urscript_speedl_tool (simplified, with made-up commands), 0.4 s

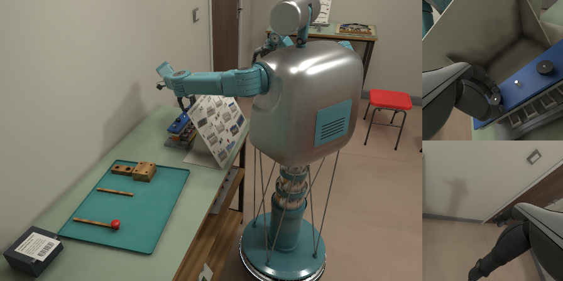R 247 656 1659, 0 100 0, -50 0 86, 96, tips 15 -12 123, 21 106 124, 4 106 125. L -147 778 1423, -1 100 0, -97 -1 25, 22, tips 15 -28 125, 24 -66 125, 6 -65 125. Base. Camera 898, -2 57 82, 100 3 0

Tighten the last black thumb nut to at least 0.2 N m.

right: speedl(in_tool([0.000, 0.000, 0.000, 0.00, 0.00, 0.00]), a=5)
right: rq_move(0)
right: set_thumb([0.000, 0.000, 0.000])
right: set_index([0.000, 0.000, 0.000])
right: set_middle([0.000, 0.000, 0.000])
left: speedl(in_tool([-0.002, 0.000, -0.001, -0.01, 0.01, -1.95]), a=5)
left: rq_move(179)
left: set_thumb([-0.002, 0.010, 0.001])
left: set_index([0.000, -0.005, 0.000])
left: set_middle([0.000, -0.006, 0.000])
set_base([0.000, 0.000, 0.000])
